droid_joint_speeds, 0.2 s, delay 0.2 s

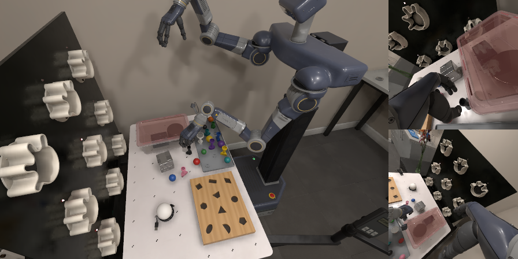R joints 23 110 -35 56 72 -110 3, 551 -152 571, 0 0 -100, 85 52 0, 96, tips 15 -12 123, 21 106 124, 4 106 125, -13 107 122, -28 104 102. L joints -16 29 -14 86 -21 -89 46, 545 65 98, 0 0 -100, -94 -35 0, 33, tips 15 -23 124, 23 -71 125, 6 -71 126, -10 -40 67, -21 -39 60. Torso joints 617. Base. Camera 605 750 881, -10 -70 -70, -99 17 -3

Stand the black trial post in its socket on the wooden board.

[0.00, 0.00, 0.00, 0.00, 0.00, 0.00, 0.00, 0.00, 0.000, 0.000, 0.000, 0.000, 0.000, 0.000, 0.000, 0.000, 0.000, 0.000, 0.000, 0.000, 0.000, 0.000, 0.000, 0.01, -0.01, 0.00, 0.00, 0.00, 0.02, 0.00, 0.66, 0.000, 0.000, 0.000, 0.000, 0.000, 0.000, 0.000, 0.000, 0.000, 0.000, 0.000, 0.000, 0.000, 0.000, 0.000, 0.000, 0.000, 0.000, 0.00]
